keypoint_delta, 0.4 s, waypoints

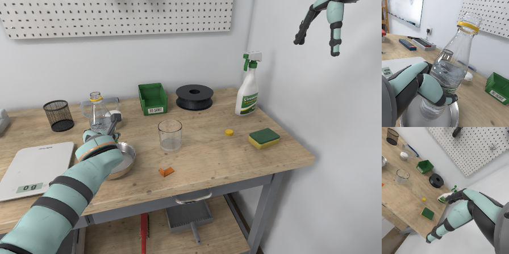R 255 100 462, 0 100 0, -28 0 96, 81, tips 13 -10 103, 18 89 104, 3 89 105. L -231 367 516, 23 45 86, 97 -4 -24, 42, tips 13 -13 104, 19 -65 104, 3 -70 105. Camera 486, 1 55 84, 100 -2 0

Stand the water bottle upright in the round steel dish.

R501500500500500501500500501 L502520500484501503513500496t506457483i499528492m500518495
